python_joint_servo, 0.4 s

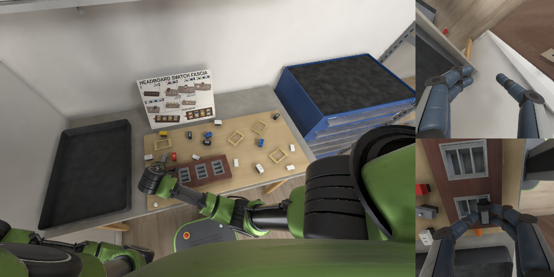R joints -57 6 100 -32 -84 -126, 373 126 93, -3 -2 -100, -100 0 3, 20, tips 0 -18 146, 12 19 147, -12 18 147. L joints 63 -6 138 -45 -101 -121, 159 570 247, 2 24 -97, -75 64 14, 40, tips 0 29 146, 12 -28 147, -12 -28 147. Torso joints 709. Base. Head -14 59. Camera 98 -14 879, 50 -12 -86, -24 -97 0
right.servo_j([-0.995, 0.107, 1.739, -0.561, -1.470, -2.202])
right.gripper.move(0.020)
right.move_thumb(0.000, -0.018, 0.146)
right.move_index(0.012, 0.019, 0.147)
right.move_middle(-0.012, 0.018, 0.147)
left.servo_j([1.101, -0.106, 2.409, -0.777, -1.766, -2.120])
left.gripper.move(0.040)
left.move_thumb(0.000, 0.029, 0.146)
left.move_index(0.012, -0.028, 0.147)
left.move_middle(-0.012, -0.028, 0.147)
torso.move(0.709)
base.move(0.000, 0.000, 0.000)
head.move(-0.243, 1.029)

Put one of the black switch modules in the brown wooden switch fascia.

right.servo_j([-0.999, 0.110, 1.720, -0.573, -1.463, -2.197])
right.gripper.move(0.017)
right.move_thumb(0.000, -0.017, 0.146)
right.move_index(0.012, 0.017, 0.146)
right.move_middle(-0.012, 0.017, 0.147)
left.move_thumb(0.000, 0.030, 0.146)
head.move(-0.240, 1.029)
